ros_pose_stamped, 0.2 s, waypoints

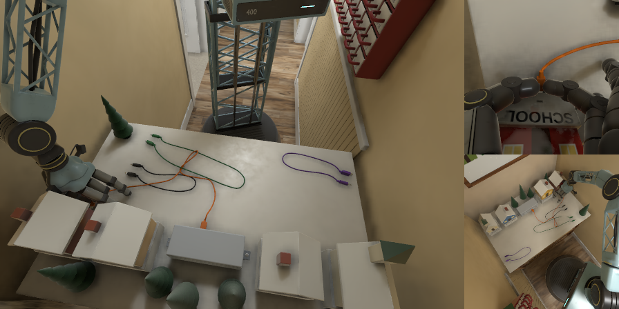R 582 -665 23, 19 3 -98, 25 97 8, 3, tips 0 -15 158, 30 94 176, 0 12 161, -30 94 177. Base. Camera 923 -321 676, -52 15 -84, 24 97 2
pose: {position: {x: 0.5822, y: -0.6650, z: 0.0232}, orientation: {x: 0.128, y: 0.987, z: 0.029, w: 0.093}}
gripper: {position: 0.0030}
thumb: {thumb_x: 0.0000, thumb_y: -0.0146, thumb_z: 0.1580}
index: {index_x: 0.0303, index_y: 0.0941, index_z: 0.1763}
middle: {middle_x: 0.0000, middle_y: 0.0117, middle_z: 0.1612}
ring: {ring_x: -0.0303, ring_y: 0.0942, ring_z: 0.1765}
base: {forward: 0.0000, left: 0.0000, turn_left: 0.000}

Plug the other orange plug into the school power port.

pose: {position: {x: 0.5677, y: -0.6613, z: 0.0182}, orientation: {x: 0.156, y: 0.984, z: 0.045, w: 0.068}}
gripper: {position: 0.0000}
thumb: {thumb_x: 0.0000, thumb_y: -0.0096, thumb_z: 0.1550}
index: {index_x: 0.0303, index_y: 0.0943, index_z: 0.1763}
middle: {middle_x: 0.0000, middle_y: 0.0037, middle_z: 0.1562}
ring: {ring_x: -0.0303, ring_y: 0.0944, ring_z: 0.1766}
base: {forward: 0.0004, left: 0.0000, turn_left: 0.000}
